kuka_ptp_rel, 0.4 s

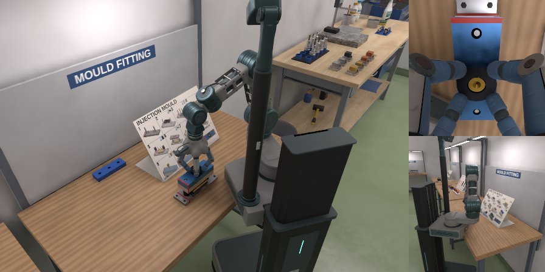R joints -2 -106 8 115 0 57 119, 123 324 970, 0 1 -100, 98 -20 0, 43, tips 0 -31 157, 31 0 157, 0 31 157, -31 0 157. Torso joints 590. Base. Camera -793 530 1819, 78 -21 -59, -26 -97 -1

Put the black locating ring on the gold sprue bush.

PTP_REL {A1 0.00, A2 0.02, A3 0.36, A4 0.21, A5 0.00, A6 -0.57, A7 -0.02}
GRIP(14.9)
SET_index({index_x -0.1, index_y 1.0, index_z -0.7})
